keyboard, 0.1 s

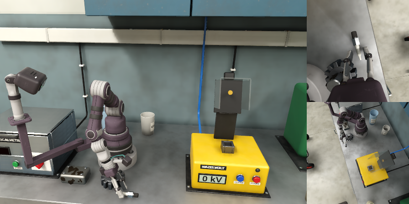R -111 607 682, 37 93 -7, -15 -1 -99, 30. Camera 1534, 0 37 93, 100 0 0

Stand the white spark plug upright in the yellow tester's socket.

> f1
